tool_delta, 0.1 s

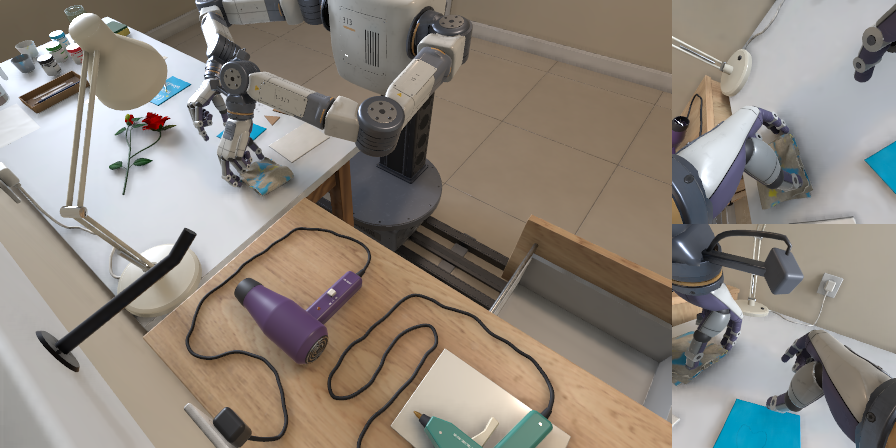R -369 641 841, 12 85 -51, -61 -34 -71, 42, tips 12 2 125, 15 75 125, 6 44 75, -10 40 66, -21 39 60. L -277 673 733, 22 97 6, 61 -18 77, 72, tips 12 0 124, 23 -81 126, 4 -92 126, -10 -41 66, -21 -39 60. Base. Camera 1445, -6 78 63, 100 8 0

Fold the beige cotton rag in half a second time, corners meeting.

R500500500t499501500i500500500m499500500r500500500l500500500 L501501506500499501499t500500500i500503500m500500500r500500500l500500500
